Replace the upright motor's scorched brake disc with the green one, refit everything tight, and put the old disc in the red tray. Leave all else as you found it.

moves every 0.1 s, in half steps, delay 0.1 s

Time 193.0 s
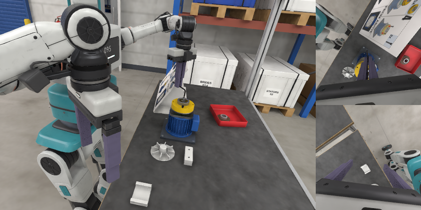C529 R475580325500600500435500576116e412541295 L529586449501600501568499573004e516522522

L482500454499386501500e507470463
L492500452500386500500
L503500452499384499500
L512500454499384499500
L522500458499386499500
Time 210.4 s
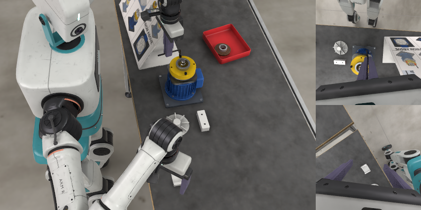C557 R505750350500600500412500548116e458712299 L511757477499600500459500591004e476686543

L503506501
L500508500
L500510500
hold
hold
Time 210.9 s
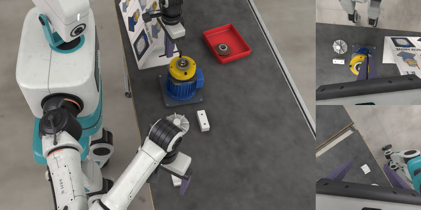C557 R505750350500600500412500548116e458712299 L511759477500600499458500591004e476687543

L496502511501520502500
L493502522501546502500
L494502532500572500500
L498502541500592500500
L507502544500602500500e482522527
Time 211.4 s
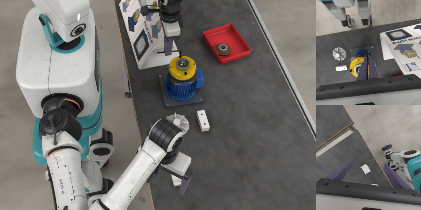C557 R505750350500600500412500548116e458712299 L510759482500600499499501600004e473691549

L514502545502604499500e484518522
L522502538502604499500e493518513
L529502535503604501500e501518506
L536502527502604499500e510516497
L539502520502606499500e512512494
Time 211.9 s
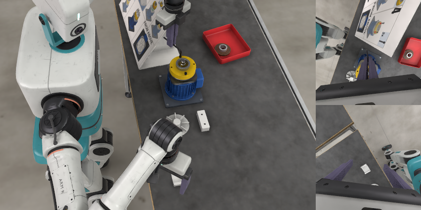C557 R505750350500600500412500548116e458712299 L515759492499600499578501563004e470696553

L543502510502606499500
L544502502501604497500
L543502492501604497500
L541502484501606497500
L537502475500606500500e530502471
